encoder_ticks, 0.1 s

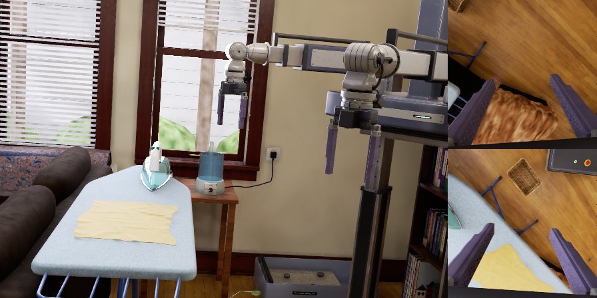R joints 36 46 31 0 -90 -36, 435 -452 1150, 0 0 -100, 0 100 0, 80. L joints 0 157 186 0 -90 0, 793 170 1150, 0 0 -100, 0 100 0, 80. Torso joints 899. Camera 1816 669 1373, -76 -63 -17, -65 76 8
2460,46,31,2048,1024,1636,80,2048,157,186,2048,1024,2048,80,899

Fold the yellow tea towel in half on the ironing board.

2460,46,31,2048,1024,1636,40,2048,157,186,2048,1024,2048,40,899
